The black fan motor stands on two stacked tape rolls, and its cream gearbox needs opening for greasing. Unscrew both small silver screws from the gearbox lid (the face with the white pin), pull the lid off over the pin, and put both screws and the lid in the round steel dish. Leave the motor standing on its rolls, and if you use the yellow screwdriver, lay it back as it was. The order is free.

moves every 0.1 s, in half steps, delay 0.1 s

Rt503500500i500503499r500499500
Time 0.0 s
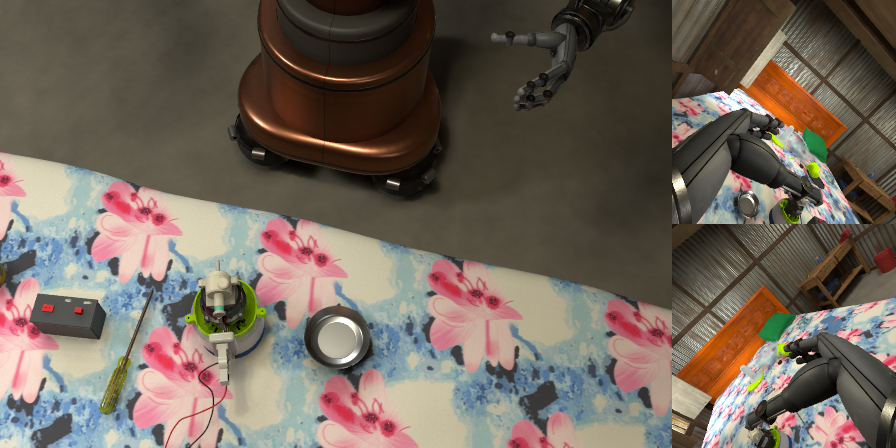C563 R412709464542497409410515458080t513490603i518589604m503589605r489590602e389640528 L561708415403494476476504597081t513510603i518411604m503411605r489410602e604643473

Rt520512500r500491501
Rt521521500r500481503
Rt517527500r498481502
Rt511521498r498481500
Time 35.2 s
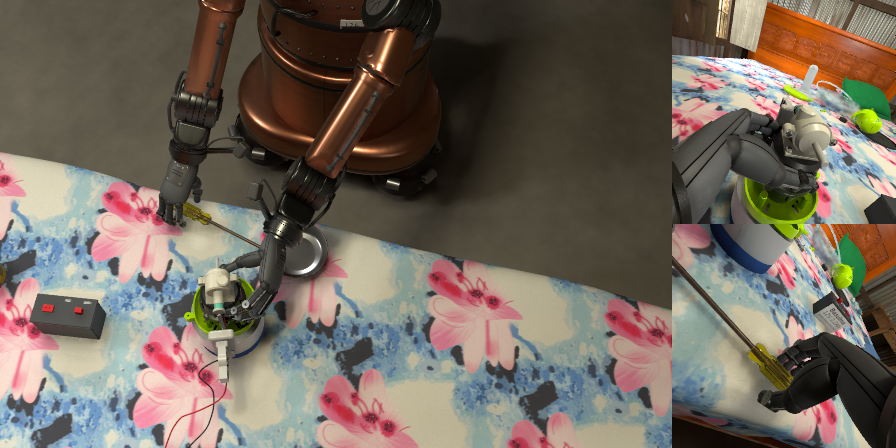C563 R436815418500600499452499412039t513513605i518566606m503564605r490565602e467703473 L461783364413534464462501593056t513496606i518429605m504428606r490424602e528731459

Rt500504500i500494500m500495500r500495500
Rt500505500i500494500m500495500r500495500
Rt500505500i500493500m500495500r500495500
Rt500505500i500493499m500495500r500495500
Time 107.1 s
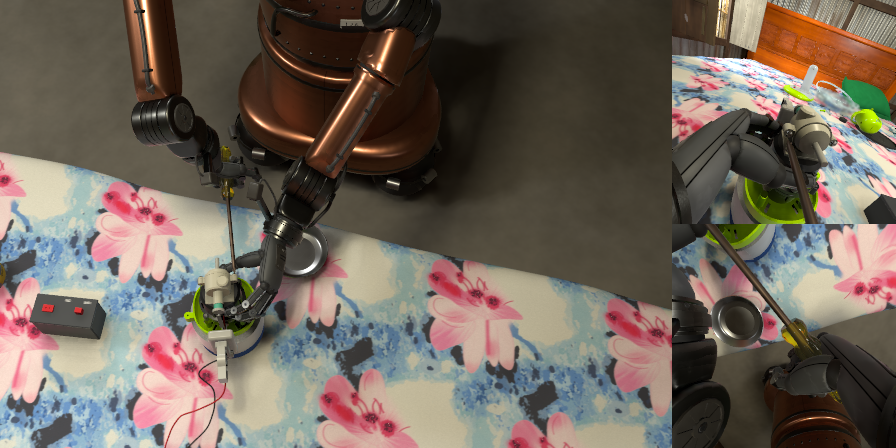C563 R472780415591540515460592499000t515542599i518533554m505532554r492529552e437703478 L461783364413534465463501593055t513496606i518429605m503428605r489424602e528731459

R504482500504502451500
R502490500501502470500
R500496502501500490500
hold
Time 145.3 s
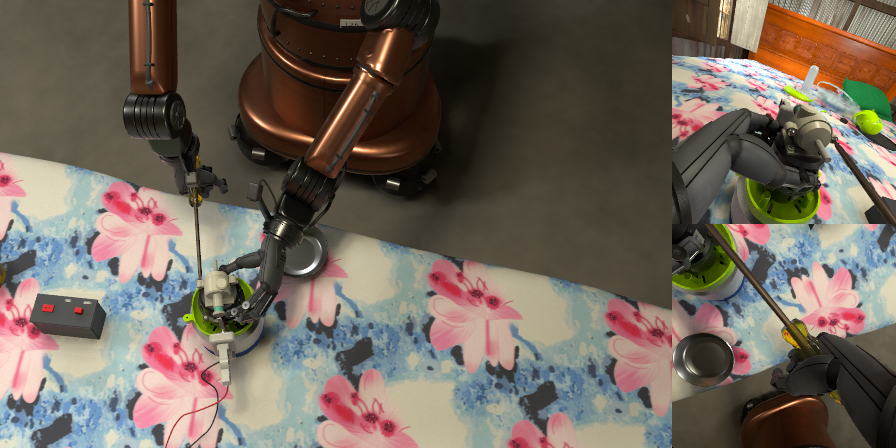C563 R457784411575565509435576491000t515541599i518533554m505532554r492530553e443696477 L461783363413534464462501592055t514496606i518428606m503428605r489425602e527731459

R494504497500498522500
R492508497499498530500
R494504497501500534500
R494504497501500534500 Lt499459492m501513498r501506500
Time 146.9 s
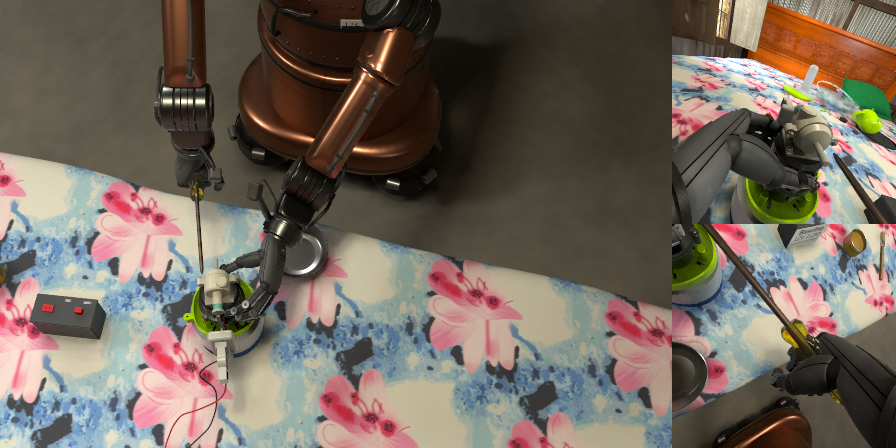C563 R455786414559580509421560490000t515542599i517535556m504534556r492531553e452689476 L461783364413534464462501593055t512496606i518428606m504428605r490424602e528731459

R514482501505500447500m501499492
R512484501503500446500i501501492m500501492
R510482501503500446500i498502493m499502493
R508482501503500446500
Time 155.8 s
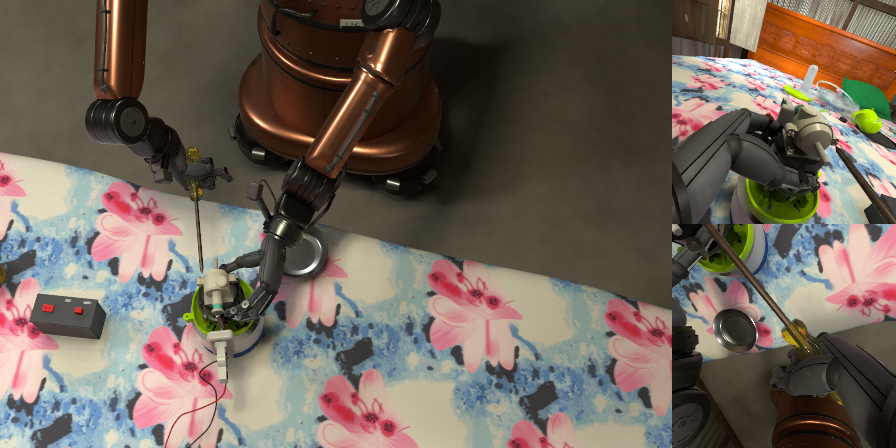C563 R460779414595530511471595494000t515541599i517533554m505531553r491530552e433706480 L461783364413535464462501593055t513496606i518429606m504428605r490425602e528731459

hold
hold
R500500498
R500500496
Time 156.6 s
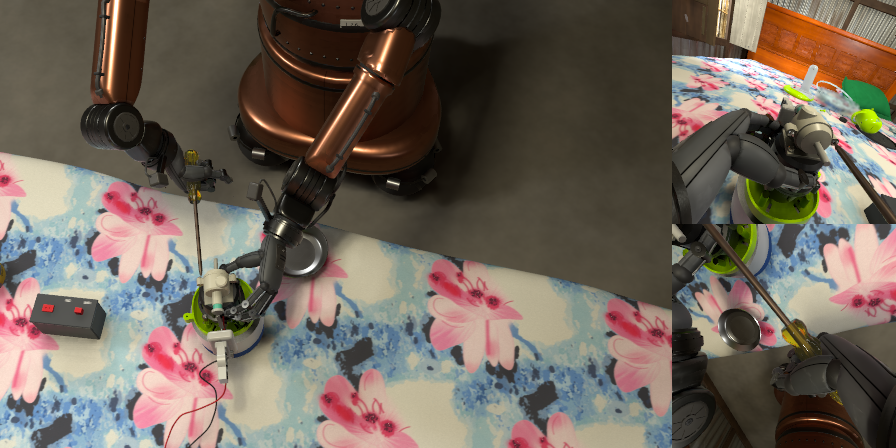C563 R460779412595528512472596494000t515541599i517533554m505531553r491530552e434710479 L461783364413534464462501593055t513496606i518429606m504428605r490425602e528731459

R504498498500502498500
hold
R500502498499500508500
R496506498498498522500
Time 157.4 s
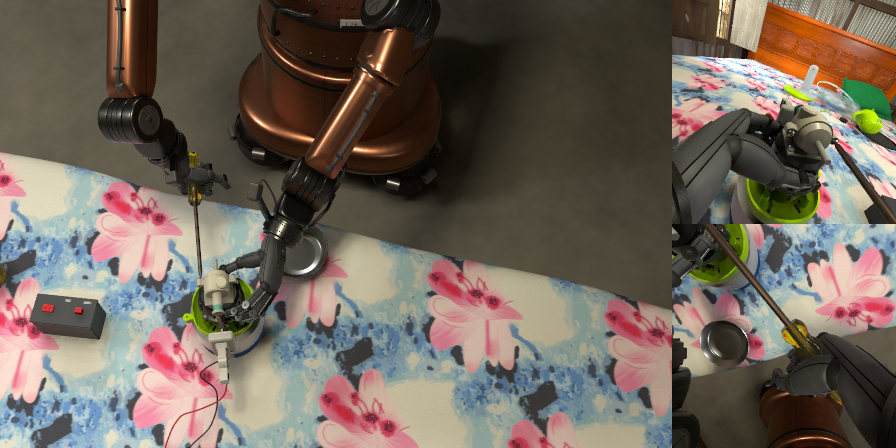C563 R458782411586550510451587491000t515541599i517533554m505531553r491530552e437702479 L461783364413534464462501593055t514496606i518428606m504428605r490425602e528731459

R496508496497500536500
R492508497497498536500
R490508497497498536500
R492504497499498536500
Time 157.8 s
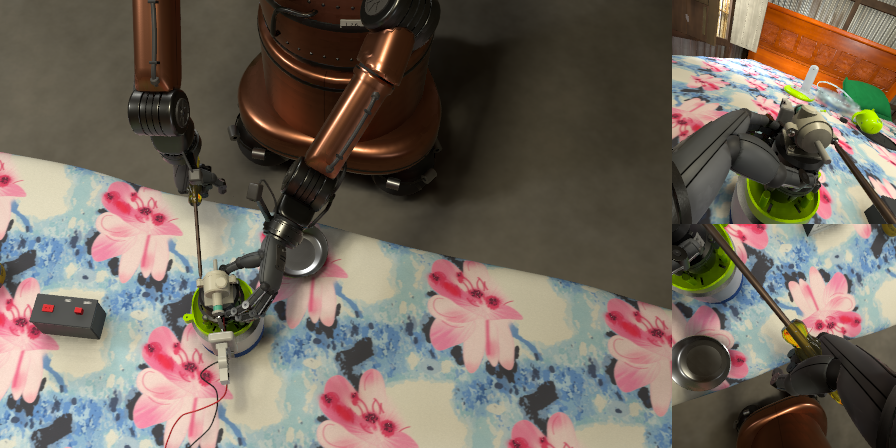C563 R456785411570571508430570488000t515541599i517533554m505531553r491530552e444694477 L461783364413534464462501593055t514496606i518428606m504428605r490425602e528731459

R492504497499498536500
R490506495497498538500
R490504497499498530500
hold
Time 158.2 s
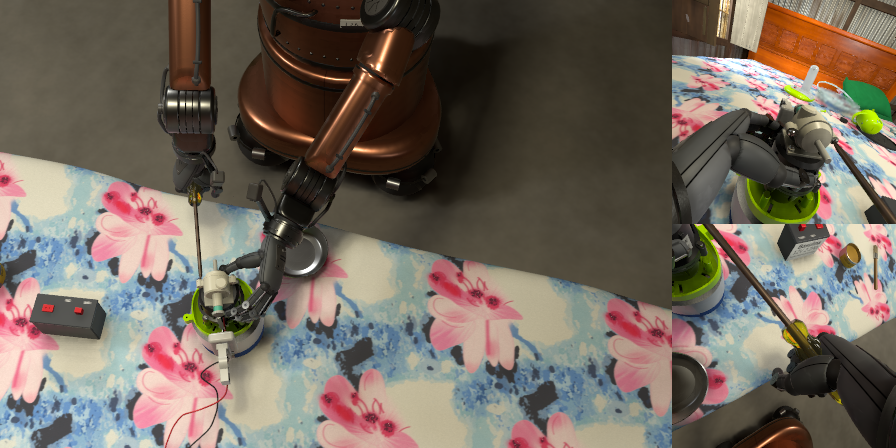C563 R453787410549587506414549486000t515541599i517533554m505531553r491530552e455690476 L461783364413534464462501592055t514496606i518428606m504428605r490425602e528731459

R500498498
hold
hold
R499496512
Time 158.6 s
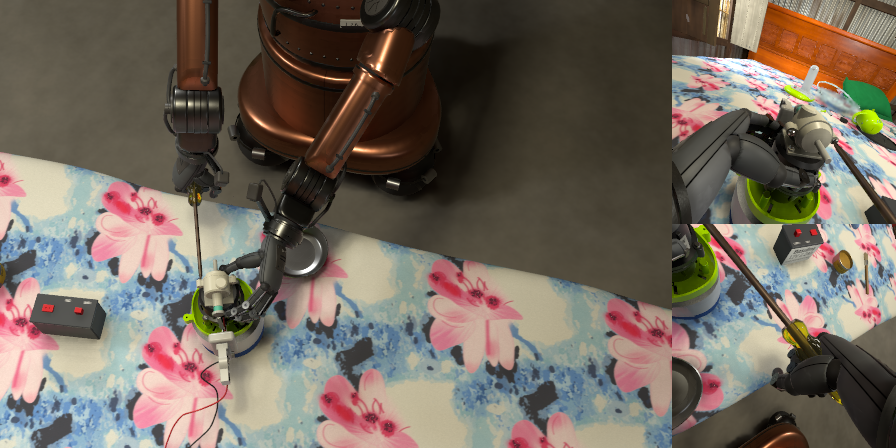C563 R452787410546588506413547486000t515541599i517533554m505531553r491530552e457689475 L461783364413534464462501592055t514496606i518428606m504428605r490425602e528731459

R502498520502500498500
R507496515504500480500
R512492505506500459500
R514486503507502449500
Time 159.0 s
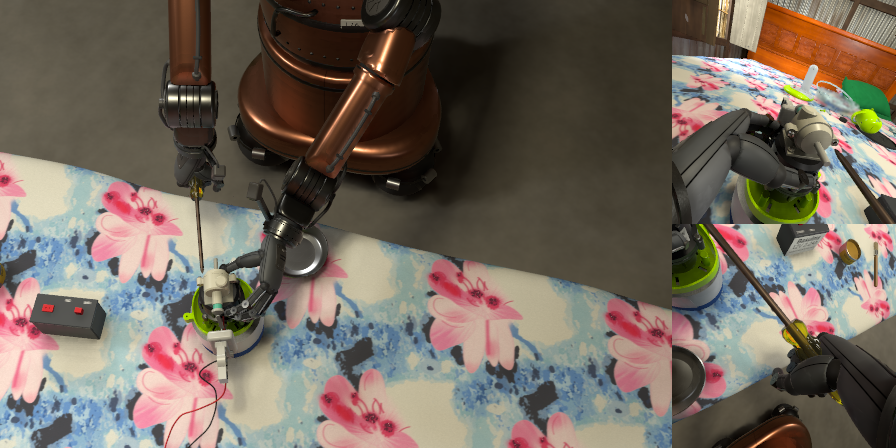C563 R454786413556583507418556487000t515541599i517533554m505531553r491530552e454687476 L461783364413534465462501593055t513496606i518429606m504428605r490425602e528731459

R516484501505502447500
R516480501505502447500
R512482501505502447500
R510482499503502446500
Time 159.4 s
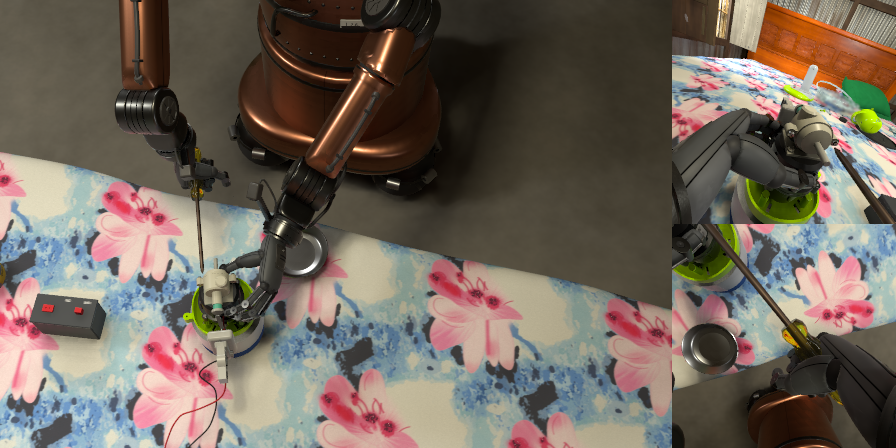C563 R459782413583555510446584491000t515541599i517533554m505531553r491530552e440695478 L461783364413534465462501593055t513496606i518429606m504428605r490425602e528731459

R508482501504502449500
R502486502503500470500
hold
R500498502
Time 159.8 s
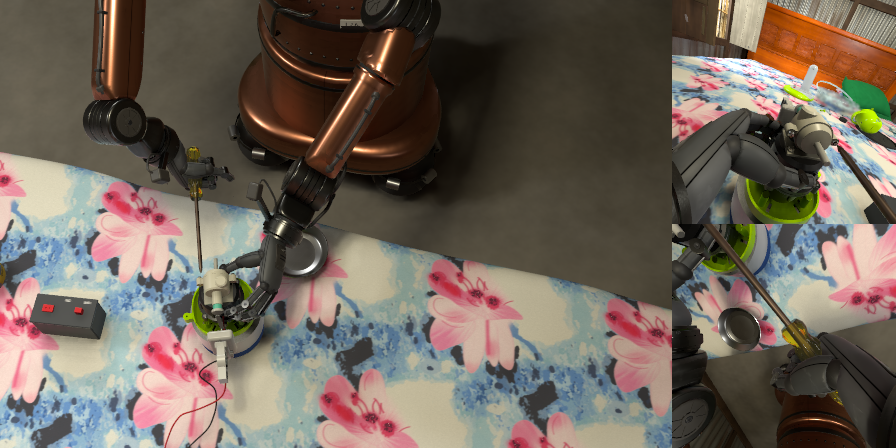C563 R460778413595528510472596494000t515541599i517533554m505531553r491530552e433707480 L461783364413535465462501593055t513496606i518429606m504428605r490425602e528731459

hold
hold
R500498500
R498498496
R497500494 Lt504459492i498526495
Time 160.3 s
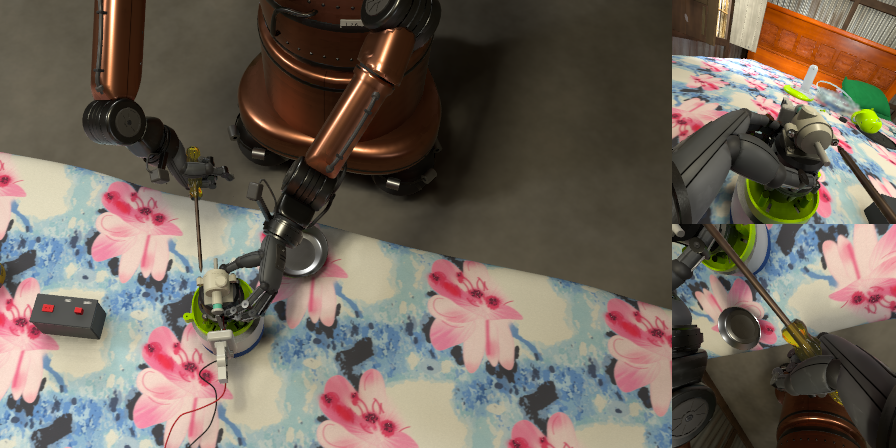C563 R460778413595528510472596494000t515541599i517533554m505531553r491530552e433707480 L461783364413534465462501593055t513496606i518429606m504428605r490425602e528731459

R499500494
R500498496
R502500498
R502500498
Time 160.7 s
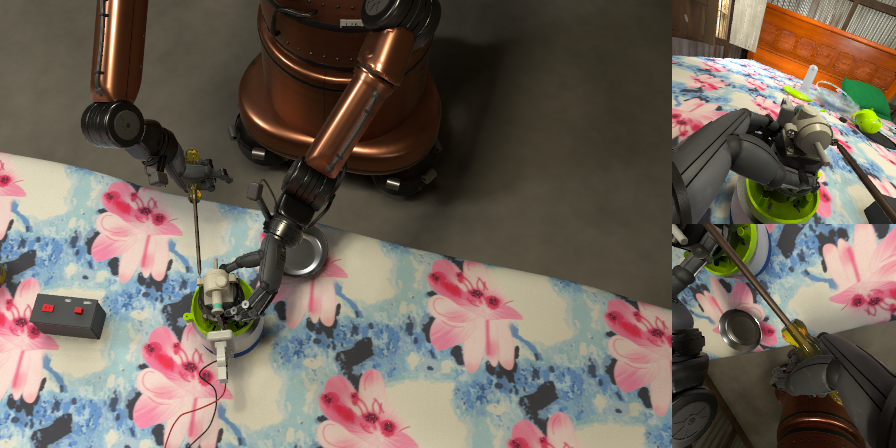C563 R460778412595528510472596494000t515541599i517533554m505531553r491530552e434709480 L461783364413534465463501593055t513496606i517429606m504428605r490425602e528731459

R500498498
R500500498498500502500
R500506498497500514500
R498510496497500528500
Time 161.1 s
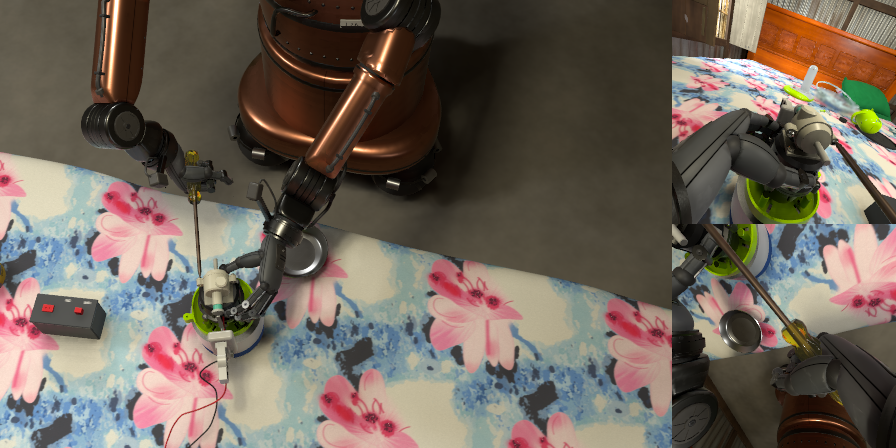C563 R460779412595529510472596494000t515541599i517533554m505531553r491530552e434709479 L461783364413534464462501593055t513496606i517428606m504428605r490425602e528731459

R498508496497500534500
R496510498497500536500
R492510499497498536500
R492510497497498536500
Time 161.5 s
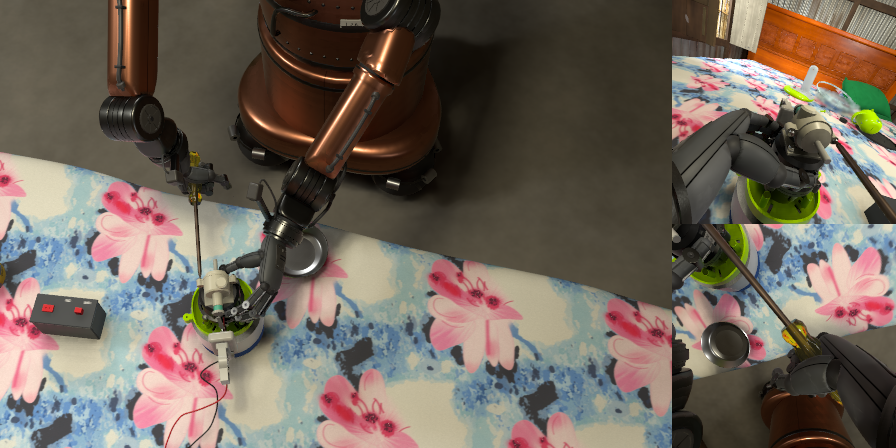C563 R459782411586550509450586491000t515541599i517533554m505531553r491530552e438700478 L461783364413534464462501593055t514496606i517428606m504428605r490425602e528731459

R494510497497500536500
R494508497497500536500
R490506497499498536500
R490504497499498536500
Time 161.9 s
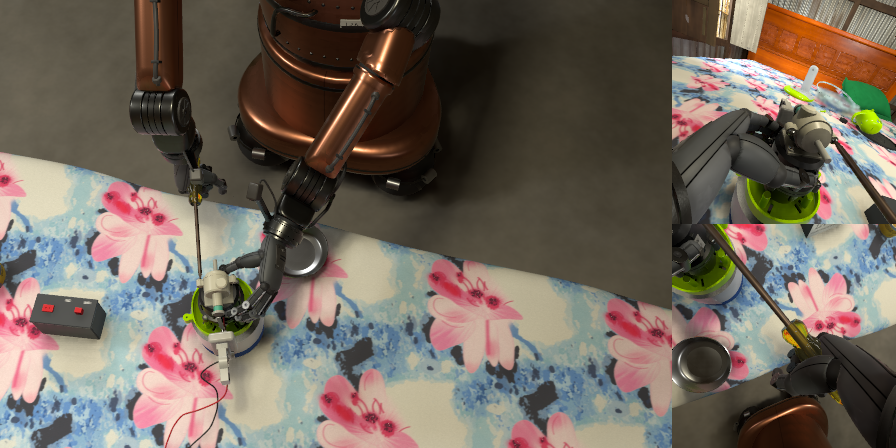C563 R456785411569572507429570488000t515541599i517533554m505531553r491530552e446692477 L461783364413534464462501593055t514496606i517428606m504428605r490425602e528731459

R492504497499500536500
R492504497499500534500 Lt501459492i500527495m500513497
R494502499500498522500
hold
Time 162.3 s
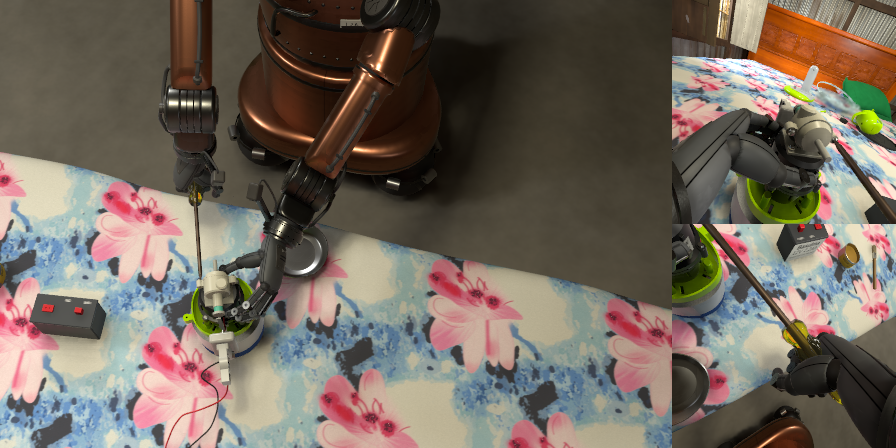C563 R453787410549587505414549487000t515541599i517533554m505531553r491530552e457689476 L461783364413534464462501593055t515496606i517428606m503428605r490425602e528731459

R500500498
R502500498502500500500 Lt500459492
R500498502500500500500
R499500512
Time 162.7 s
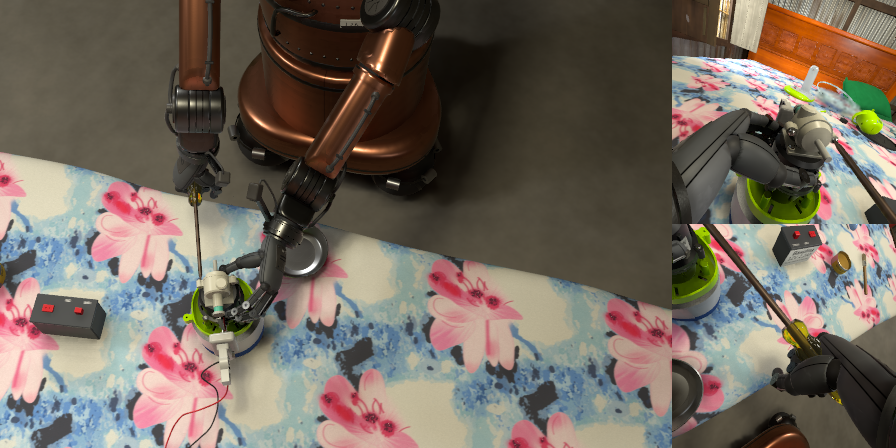C563 R453787410546589504412546486000t515541599i517533554m505531553r491530552e458689475 L461783363413534464462501592055t515496606i517428606m503428605r490425602e528731459

R502500520504500496500
R507496515506500477500
R511492507506500459500
R514486503507502449500
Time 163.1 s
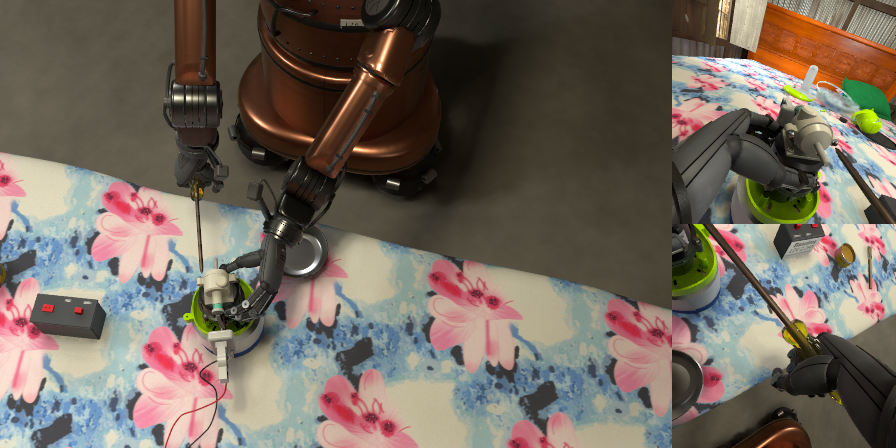C563 R454787413552585506416552487000t515541599i517533554m505531553r491530552e455687476 L461783364413534464462501593055t512496606i517429606m503428605r490425602e528731459

R516486501505502447500
R512484501505500445500
R510482501505500445500
R510480499505502447500
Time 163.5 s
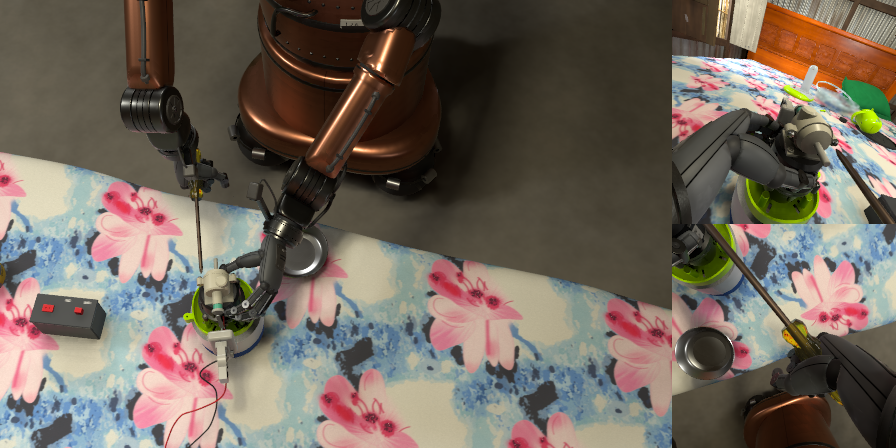C563 R458783413581558509442581491000t515541599i517533554m505531553r491530552e439695478 L461783364413534464462501593055t512496606i517429606m503428605r490425602e528731459

R508484501504502451500
R504488502503502468500
hold
R502498500500500498500
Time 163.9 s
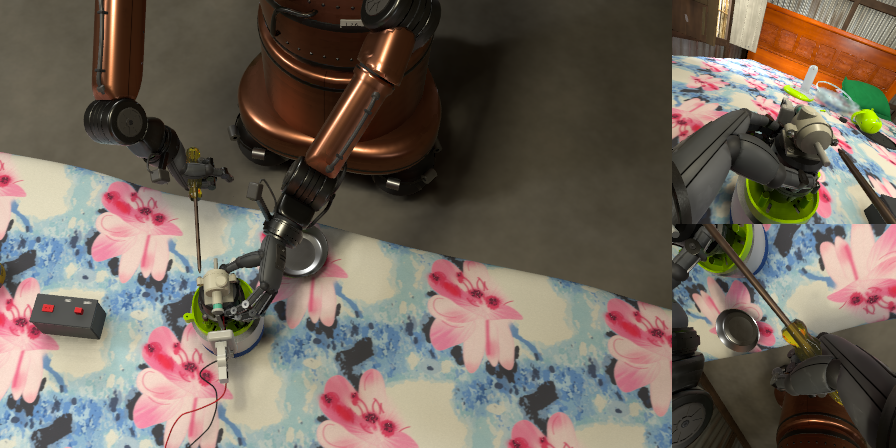C563 R460779413595528509472596494000t515541599i517533554m505531553r491530552e433707480 L461783364413534464462501593055t512496606i517429606m503428605r490425602e528731459

hold
hold
R500498498
R502496496
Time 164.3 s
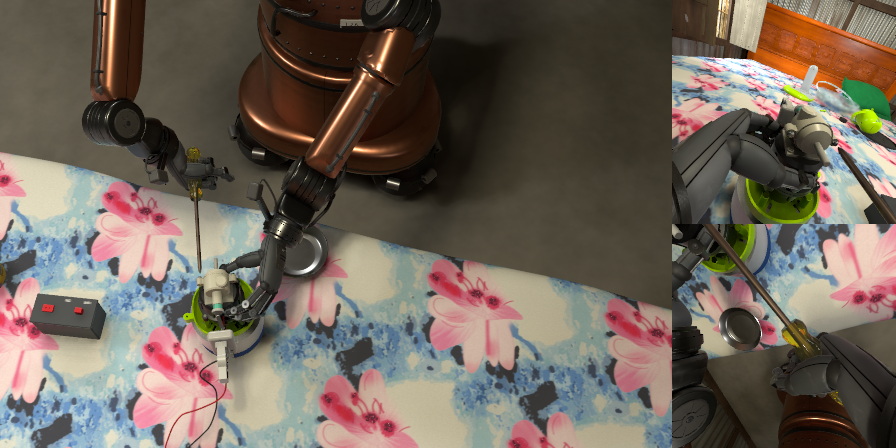C563 R460779413596527509473596494000t515541599i517533554m505531553r491530552e433707480 L461783364413534464462501593055t512496606i517429606m503428605r490425602e528731459

R503496494
R503498494
hold
R500500500
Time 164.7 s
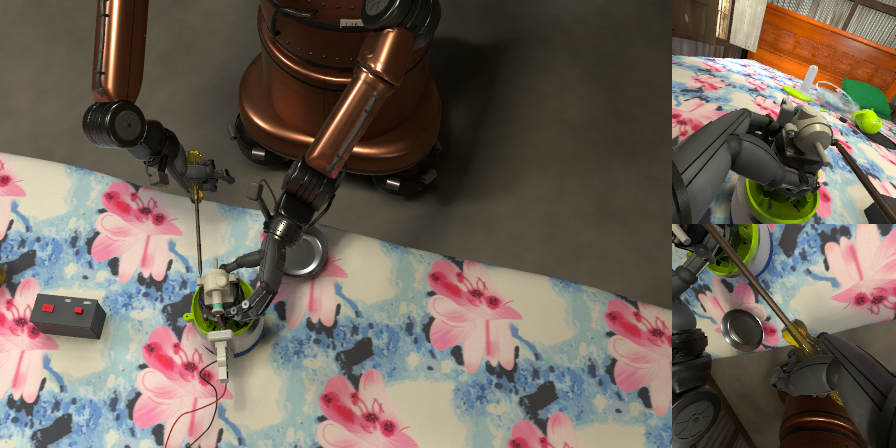C563 R461778412596527509473596494000t515541599i517533554m505531553r491530552e434709480 L461783364413534464462501593055t512496606i517429606m503428605r490425602e528731459

R500498498
R500498496500500502500
R500504498499500516500
R496512498497498528500
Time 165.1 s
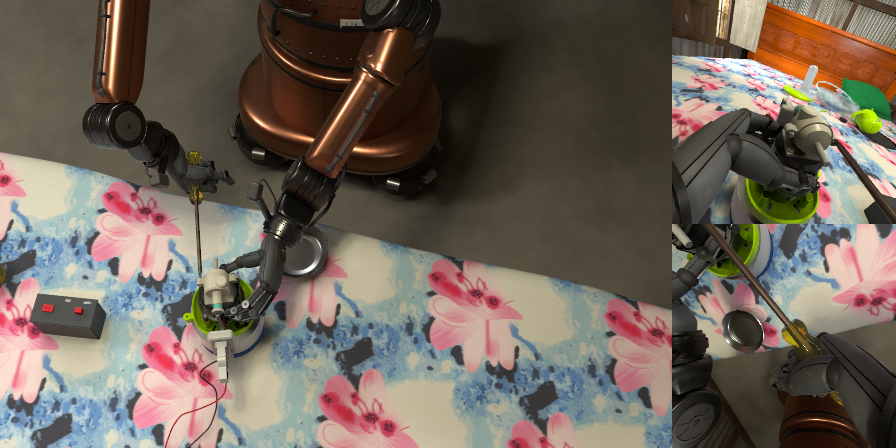C563 R461779411595529509471596494000t515541599i517533554m505531553r491530552e435709479 L461783364413534464462501593055t513496606i517429606m503428605r490425602e528731459

R494512499497498534500
R496512496497500536500
R494510497497500536500
R494510497497500536500
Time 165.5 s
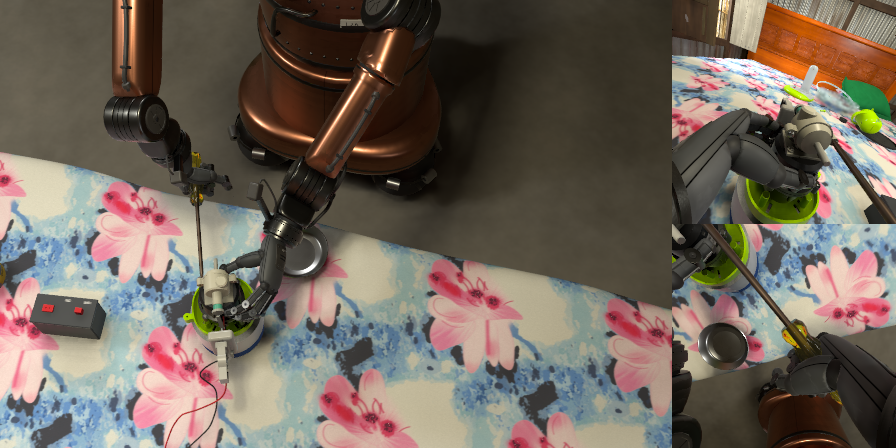C563 R459782411584553509448585491000t515541599i517533554m505531553r491530552e438700478 L461783364413534464462501593055t513496606i517429606m503428605r490425602e528731459

R494506497499500536500
R492506497499500536500
R490506497499498536500
R490506497499498536500
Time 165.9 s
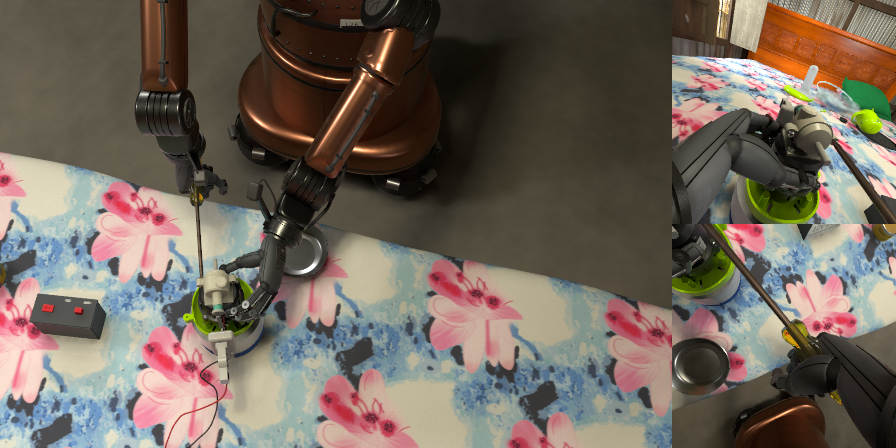C563 R456785410567574507427567489000t515541599i517533554m505531553r491530552e447693477 L461783364413534464462501593055t513496606i517428606m503428605r490425602e528731459

R488506497499498536500 Lt502459492r499506500
R492508497499500534500
R496504496500500522500
hold
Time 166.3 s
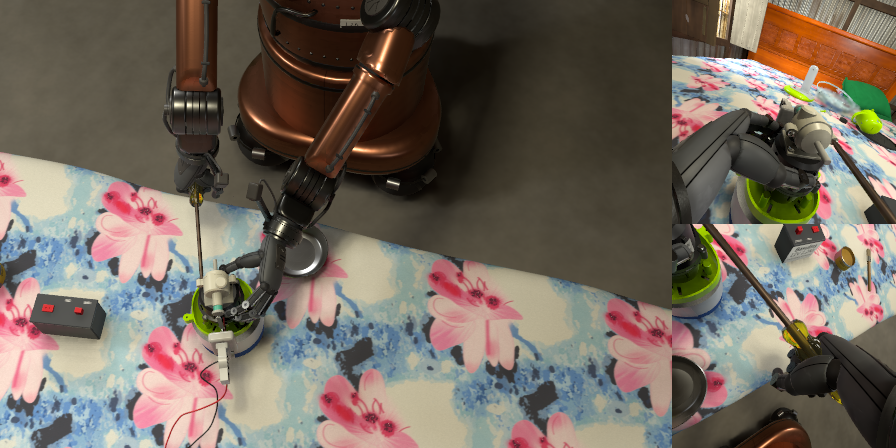C563 R453787410547588505413547487000t515541599i517533554m505531553r491530552e457690475 L461783364413534464462501593055t513496606i517428606m503428605r489425602e528731459

R500500500
hold
R498500502500500500500
R495496514504500496500
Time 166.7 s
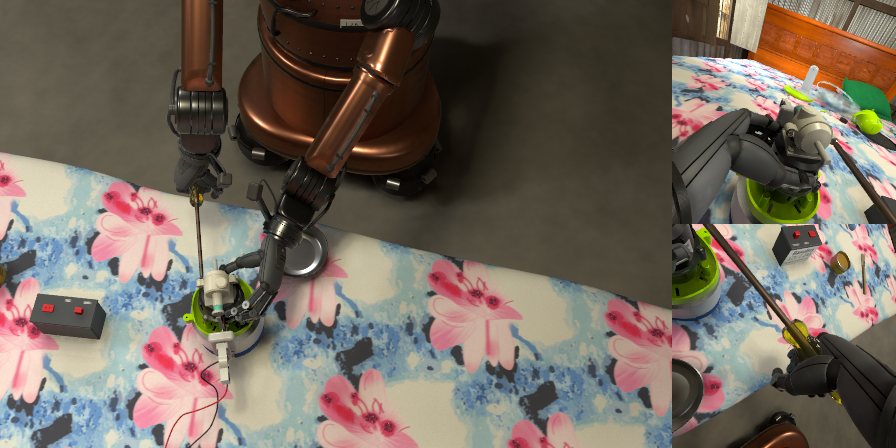C563 R453787410545589505412545486000t515541599i517533554m505531553r491530552e459690475 L461783364413534464462501593055t513496606i517428606m503428605r489425602e528731459

R489498529505500491500
R479498538506500479500
R473496537505500467500
R469498531501500462500
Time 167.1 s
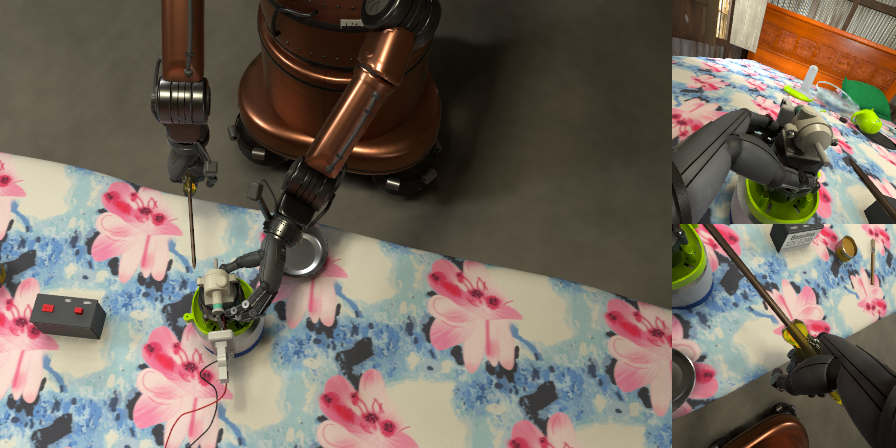C563 R450786416555583507418555488000t515541599i517533554m505531553r491530552e453686477 L461783364413534464462501593055t512496606i517429606m503428605r489425602e528731459

R470508525493498465500
R473524508478496478500
R477536494465496493500
R485542487458498500500
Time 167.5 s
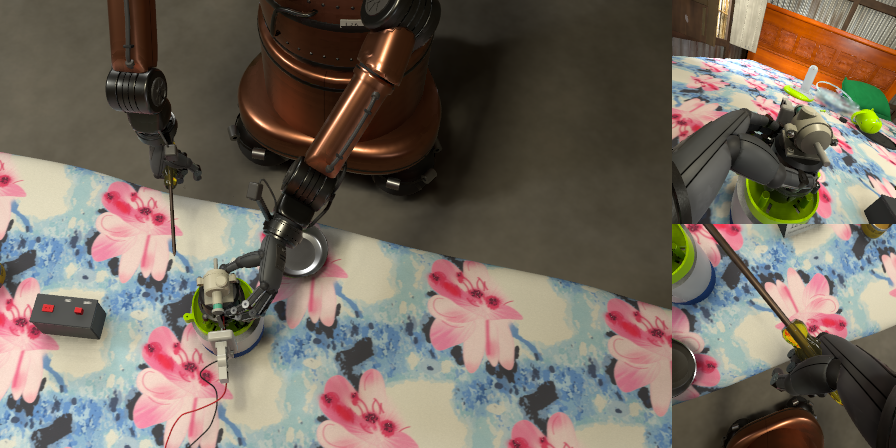C563 R444790419571571501431569479000t515541599i517533554m505531553r491530552e435687482 L461783364413534464462501593055t512496606i517429606m503428605r489425602e528731459

R491542485454500502500
R492536483452502504500
R496530480452504504500
R498522478452506502500
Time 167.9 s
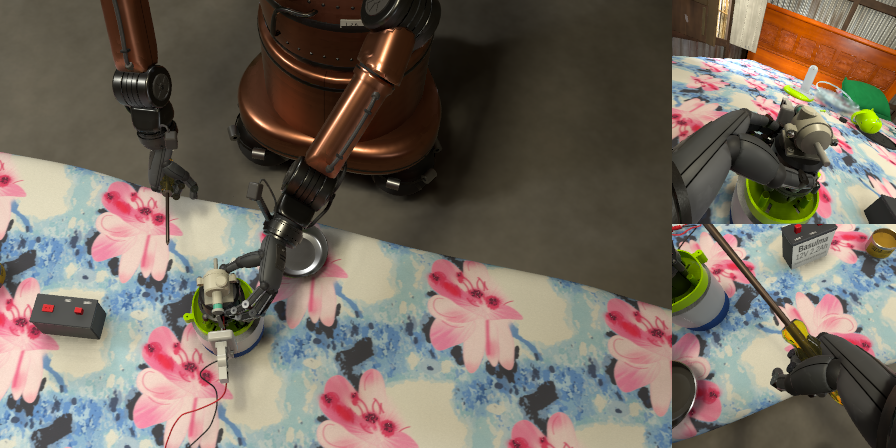C563 R442798415570568477430557457000t515541599i517533554m505531553r491530552e426692485 L461783364413534464462501593055t512496606i517429606m503428605r489425602e528731459

R496516476452506502500
R494510476452508502500
R496504474452512502500e472566521
R494498474452514502500e483568516
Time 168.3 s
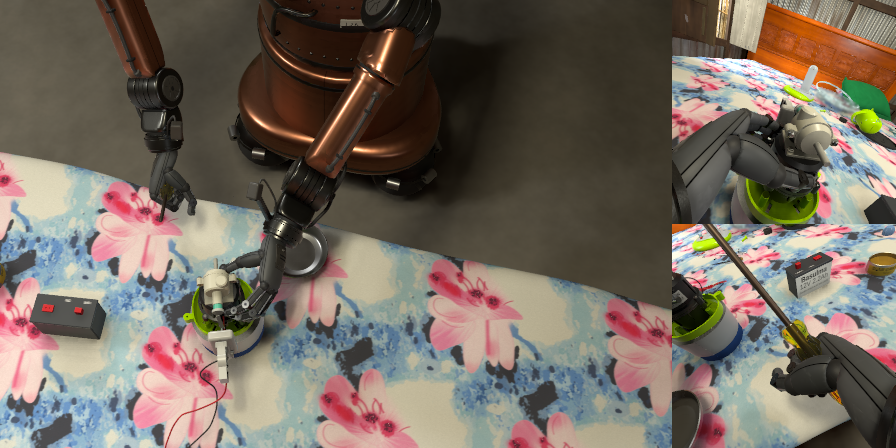C563 R441801409567556450427537443000t515541599i517533554m505531553r491530552e416705490 L461783364413534464462501593055t512496606i517429606m503428605r489425602e528731459

R494494476452514500500e487572517
R490492481454518500500
R486492481454520502500
R485494485456520502500
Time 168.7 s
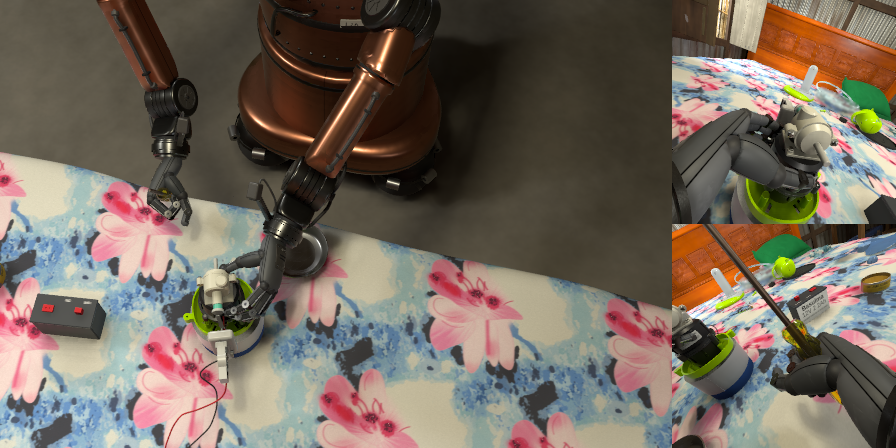C563 R439799403559534427419516443000t515541599i517533554m505531553r491530552e414720493 L461783364413534464462501593055t512496606i517429606m503428605r489425602e528731459

R481502490458522502500
R479514492458524502500
R479520492460524502500
R488514497476516500500
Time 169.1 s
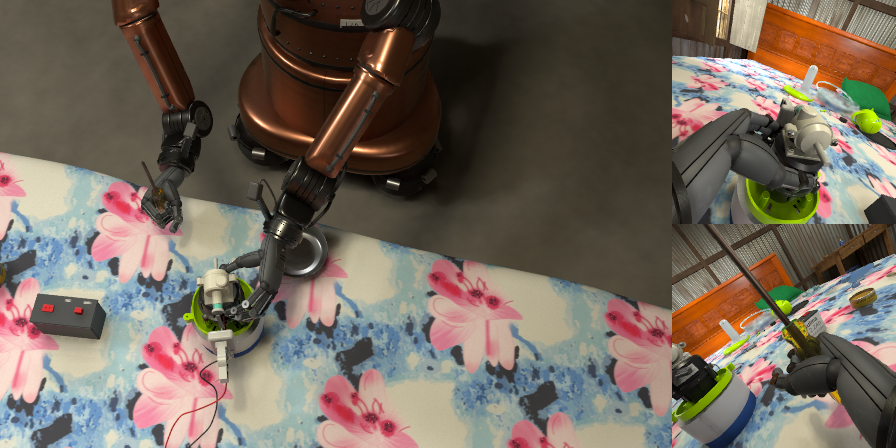C563 R435800399545508411411498455000t515541599i517533554m505531553r491530552e419737495 L461783364413534464462501593055t512496606i517429606m503428605r489425602e528731459

hold
Li500526495m500512498r501506500
R500500500500500500500
hold
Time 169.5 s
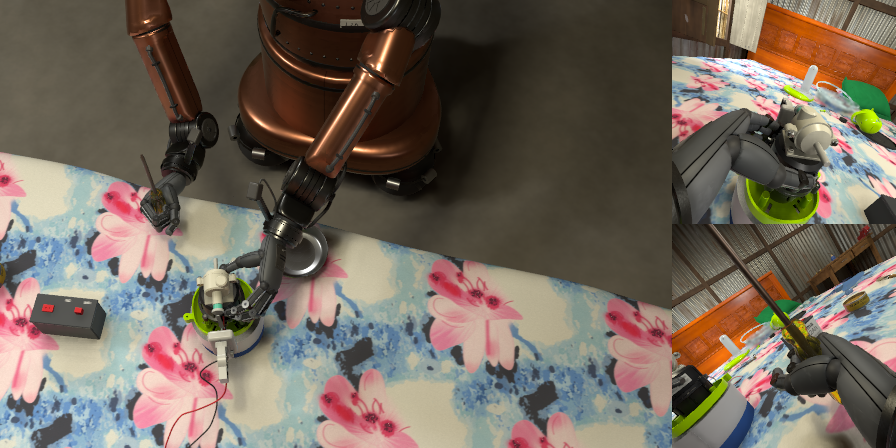C563 R434801399541502409409496459000t515541599i517533554m505531553r491530552e424745496 L461783364413534464462501593055t512496606i518429606m503428605r489425602e528731459

hold
R500508502498500498500
R498516502496500496500
R496520500494500497500
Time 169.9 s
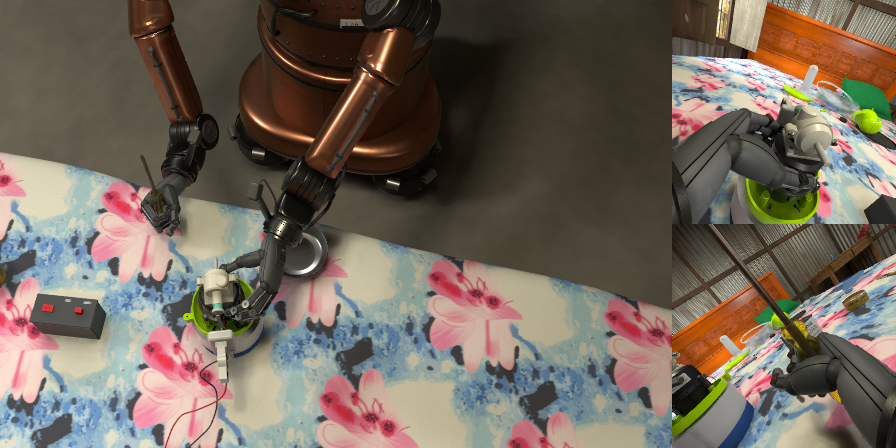C563 R434802399541500409409496459000t515541599i517533554m505531553r491530552e425746496 L461783364413534464462501593055t513496606i518429606m503428605r489425602e528731459

R496518504496500496500
R502510504498500496500
hold
R502500500
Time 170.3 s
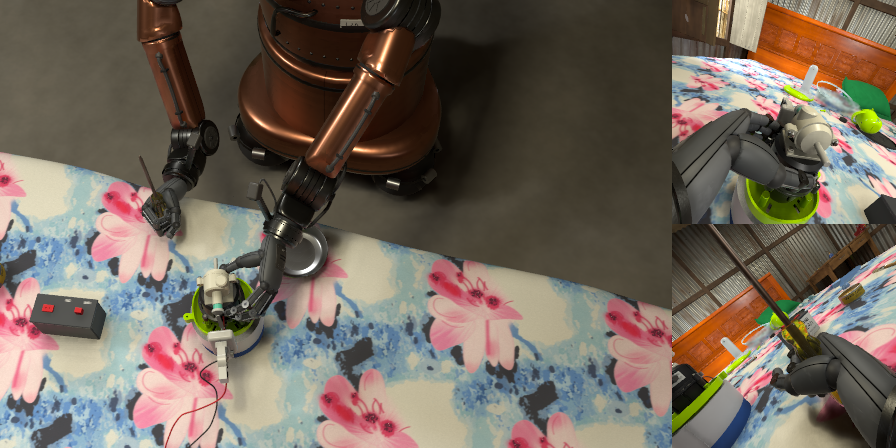C563 R433805400541496409409497459000t515541599i517533554m505531553r491530552e429751497 L461783364413534464462501593055t513496606i518429606m503428605r489425602e528731459

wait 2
R500500500
R500502500
R500504500
R500504500
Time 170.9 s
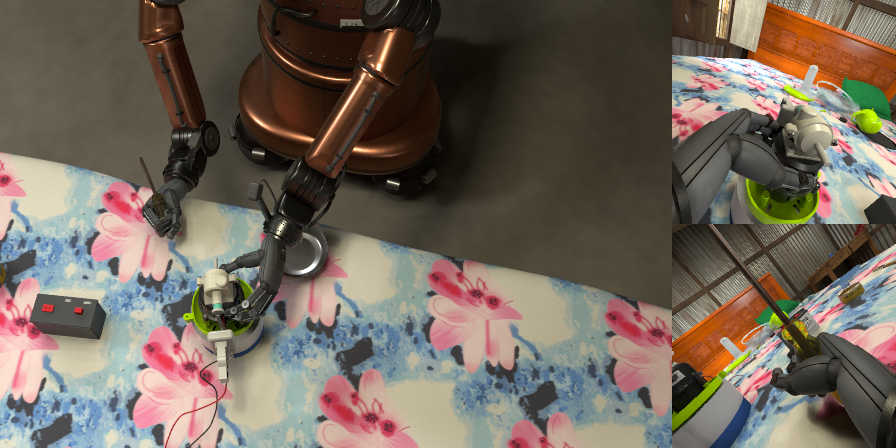C563 R433806399541496409409497459000t515541599i517533554m505531553r491530552e429751497 L461783364413534464462501593055t512496606i518429606m503428605r489425602e528731459

R500498500
hold
hold
R500500502
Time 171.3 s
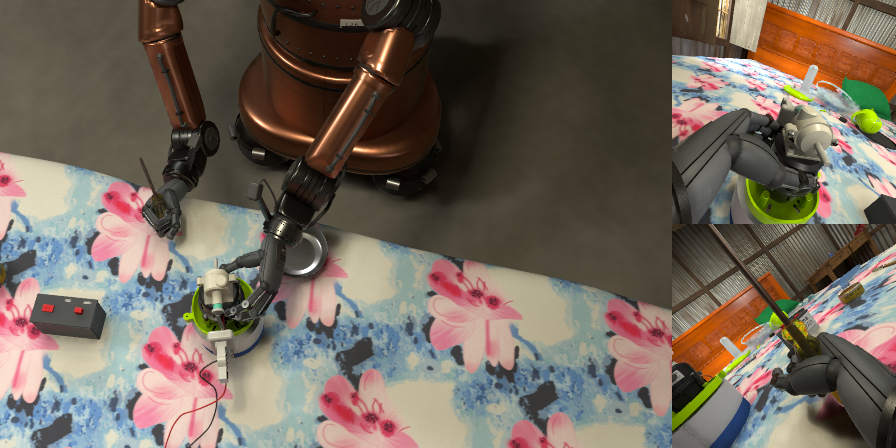C563 R433806399541496409409497459000t515541599i517533554m505531553r491530552e429751497 L461783364413534464462501593055t512496606i518429606m503428605r489425602e528731459

hold
hold
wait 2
R500502500
hold
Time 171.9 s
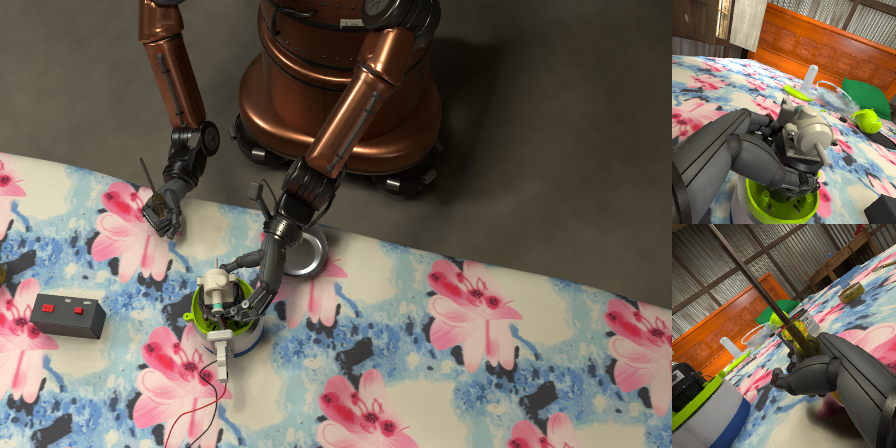C563 R433806399541496409409497459000t515541599i517533554m505531553r491530552e429751497 L461783364413534464462501593055t512496606i518429606m503428605r489425602e528731459

R500498500
hold
hold
R500500502
hold
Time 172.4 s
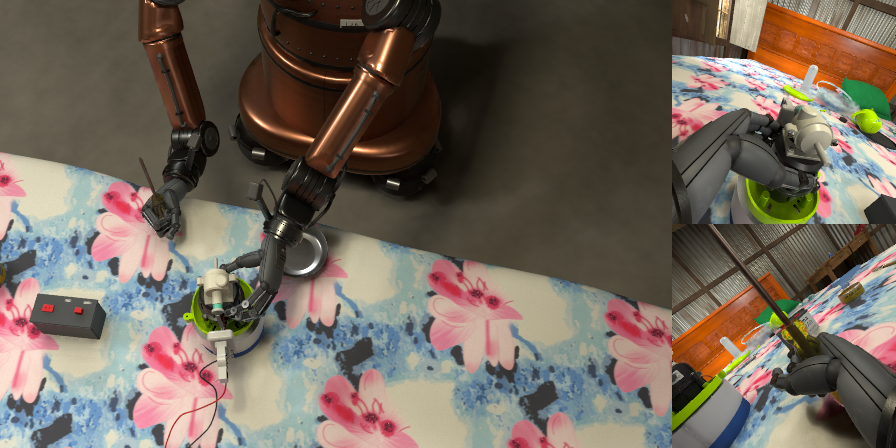C563 R433806399541496409409497459000t515541599i517533554m505531553r491530552e429751497 L461783364413534465462501593055t512496606i518429606m503428605r489425602e528731459

Lt504458492
Rt494493503i500497503m500497505r500498505
Rt490480502i500497504m500500509r500501510
Rt490474501i501498505m501501510r500502510
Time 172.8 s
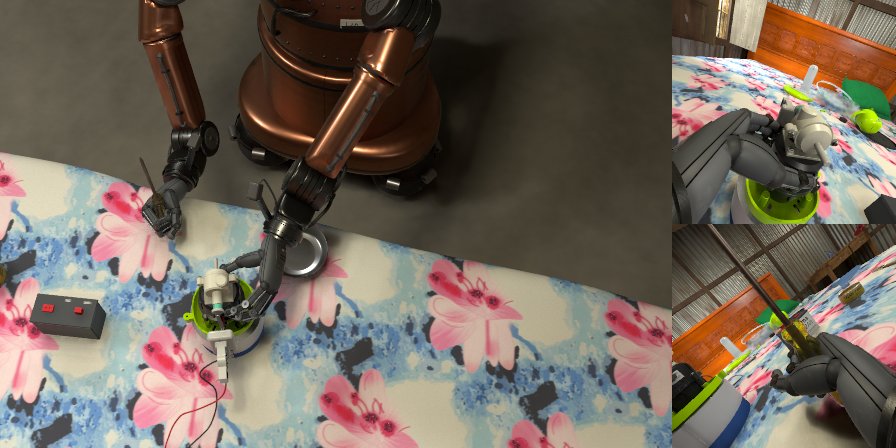C563 R433806400541496409409497459000t513537601i517531555m505529555r491529555e429751497 L461783364413534465462501593055t513496606i518429606m503428605r489425602e528731459

Rt493463500i501502510m500502511r499503511
Rt502460499i501503510m500504511r499504511
Rt505473500i501504511m499505512r499505511
Rt506486499i500505510m499506511r500506510
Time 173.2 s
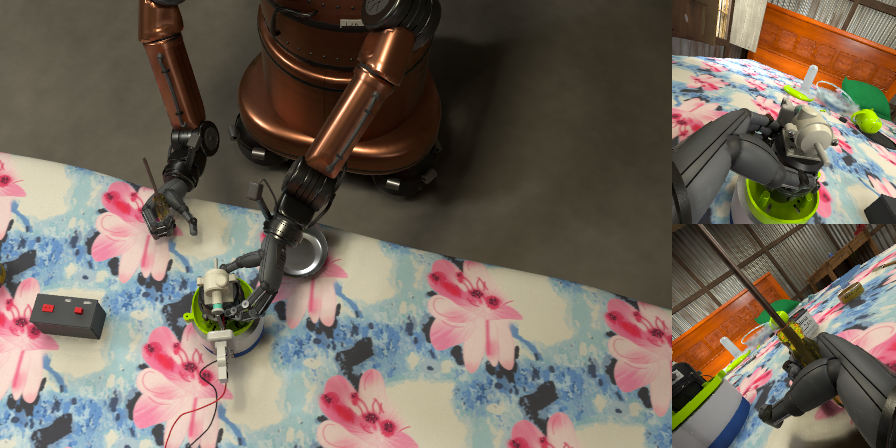C563 R433806400541496409409497459024t506496603i518532566m505532569r490532569e429751497 L461783364413534465463501593055t513496606i518429606m503428605r489425602e528731459

Rt504497501i500506510m500507511r500508510
R500498500t503500501i500507510m500508511r500509510
Ri500508509m500509510r500510509
Ri500510509m499511510r500511508
